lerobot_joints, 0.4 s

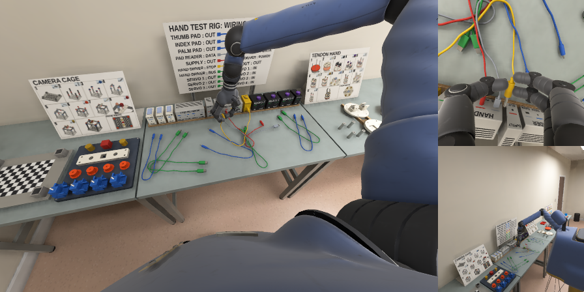R joints 113 39 -119 113 -64 13 55, 710 -168 85, -1 12 -99, -31 94 12, 6, tips 0 -16 158, 15 13 160, -15 13 160. Torso joints 608. Base. Head -12 52. Camera 130 -21 616, 60 -12 -79, -21 -98 0
{"j1.pos": 112.8, "j2.pos": 38.8, "j3.pos": -118.6, "j4.pos": 113.0, "j5.pos": -64.0, "j6.pos": 13.2, "j7.pos": 54.9, "grip.pos": 4, "thumb_x.pos": 0.0, "thumb_y.pos": -16.1, "thumb_z.pos": 157.9, "index_x.pos": 15.2, "index_y.pos": 12.6, "index_z.pos": 159.7, "middle_x.pos": -15.2, "middle_y.pos": 12.9, "middle_z.pos": 159.9, "t1.pos": 608.0, "forward.pos": 0.0, "left.pos": 0.0, "turn_left.pos": 0.0, "pan.pos": -11.9, "tilt.pos": 52.0}

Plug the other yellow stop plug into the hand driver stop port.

{"j1.pos": 111.8, "j2.pos": 44.9, "j3.pos": -119.8, "j4.pos": 112.2, "j5.pos": -62.5, "j6.pos": 12.9, "j7.pos": 53.2, "grip.pos": 0, "thumb_x.pos": 0.0, "thumb_y.pos": -10.3, "thumb_z.pos": 154.7, "index_x.pos": 15.2, "index_y.pos": 7.6, "index_z.pos": 157.3, "middle_x.pos": -15.2, "middle_y.pos": 6.9, "middle_z.pos": 156.8, "t1.pos": 609.8, "forward.pos": 0.0, "left.pos": 0.0, "turn_left.pos": 0.0, "pan.pos": -11.9, "tilt.pos": 52.0}
